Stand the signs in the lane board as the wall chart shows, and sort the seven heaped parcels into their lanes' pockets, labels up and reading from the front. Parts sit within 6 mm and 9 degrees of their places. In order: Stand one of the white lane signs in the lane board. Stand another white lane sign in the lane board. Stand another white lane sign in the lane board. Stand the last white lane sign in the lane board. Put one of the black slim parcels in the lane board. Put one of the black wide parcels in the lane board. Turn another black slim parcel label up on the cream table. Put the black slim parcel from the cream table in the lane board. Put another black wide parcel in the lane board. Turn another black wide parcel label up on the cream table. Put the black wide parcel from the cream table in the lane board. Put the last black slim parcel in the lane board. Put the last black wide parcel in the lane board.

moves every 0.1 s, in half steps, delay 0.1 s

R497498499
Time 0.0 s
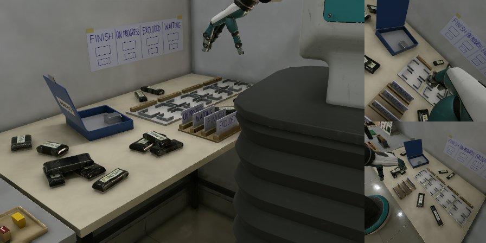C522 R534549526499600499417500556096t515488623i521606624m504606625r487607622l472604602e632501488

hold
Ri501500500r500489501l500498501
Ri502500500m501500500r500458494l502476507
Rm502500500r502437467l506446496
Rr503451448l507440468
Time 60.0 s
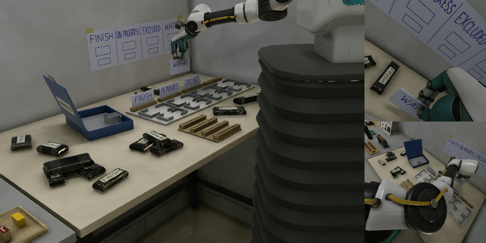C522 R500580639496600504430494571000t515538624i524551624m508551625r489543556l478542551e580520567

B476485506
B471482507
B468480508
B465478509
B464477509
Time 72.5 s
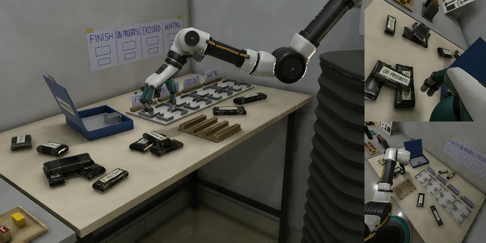C522 R485593517500600500413500451053t515513624i524581625m507581625r490540566l479539559e582562523

R489502403500478500500
R492512419500482500500
R493530444500488500500
R499546469
R500546487
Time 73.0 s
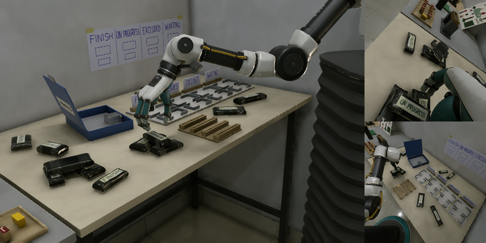C522 R483597498501600500421500438053t515513624i524581625m507581625r490540566l479539559e579557511

R501538497
R502528499
R502518499
hold
hold
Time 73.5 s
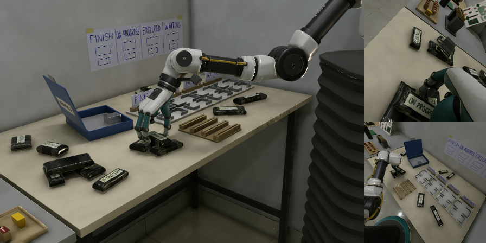C522 R482605497500600500421500438053t515513624i524581625m507581625r490540566l479539559e579557511

hold
hold
hold
R502498499
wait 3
R502496499t500506500i500495500m500495500
hold
Rt500506500i500495500m500495500
Rt500504500i500495500m500496500
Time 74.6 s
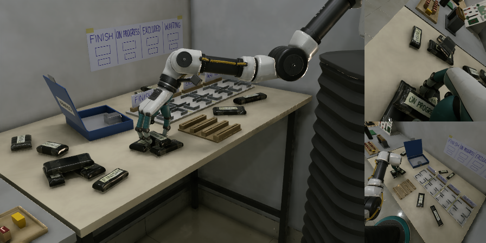C522 R482606498500600500421500438044t515518624i524576625m507577625r490540566l479539559e579557511

Rt500504500i500495500m500496500
Ri500496500m500496500
Rt500504500i500496500m500496500
Rt500499500i499500500m500496500
Rt500501500i499500500m499500500
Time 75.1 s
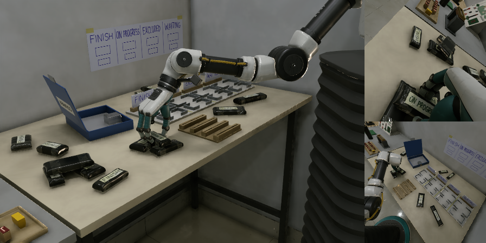C522 R482606498500600500421500438035t515521624i524571625m507571625r490540566l479539559e579557511

Rt501509498i499496499m499497499r500500499l500501499
Rt501518496i499492498m500494498r500500497l500500497
Rt502522495i499490498m500491497l501500497
Ri499490498r500500497l501500497
Ri499488498m500489497r500500497
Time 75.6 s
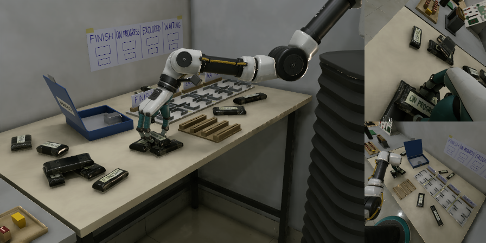C522 R482606498500600500421500438032t515524624i523571625m506571625r490540563l479539557e579557511

R501492497l500500498
R501482497r500501497l500500498
R503468501
R505454509500504500500t501521494i499489497r500501497l500501498
R512454526500512500500
